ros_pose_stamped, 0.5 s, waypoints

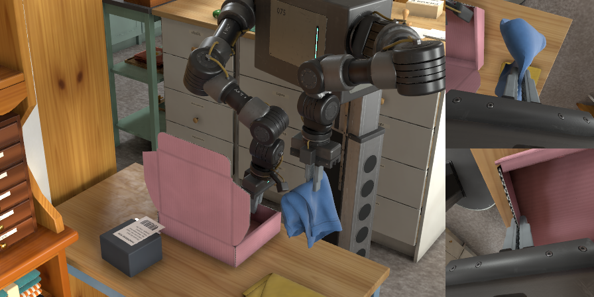R 338 71 44, 4 -17 -98, 97 23 0, 3. L 370 316 248, 0 0 -100, -21 98 0, 8. Base. Camera 1425 1277 1109, -55 -68 -47, -78 63 0
right_pose: {position: {x: 0.3384, y: 0.0708, z: 0.0445}, orientation: {x: 0.619, y: 0.780, z: -0.055, w: 0.069}}
right_gripper: {position: 0.0027}
left_pose: {position: {x: 0.3701, y: 0.3156, z: 0.2483}, orientation: {x: 0.108, y: -0.994, z: -0.002, w: 0.000}}
left_gripper: {position: 0.0083}
base: {forward: 0.0000, left: 0.0000, turn_left: 0.000}

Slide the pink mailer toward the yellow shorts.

right_pose: {position: {x: 0.3385, y: 0.0710, z: 0.0443}, orientation: {x: 0.619, y: 0.780, z: -0.055, w: 0.070}}
right_gripper: {position: 0.0297}
left_pose: {position: {x: 0.3701, y: 0.3155, z: 0.2487}, orientation: {x: 0.108, y: -0.994, z: -0.002, w: 0.000}}
left_gripper: {position: 0.0050}
base: {forward: 0.0000, left: 0.0000, turn_left: -0.001}
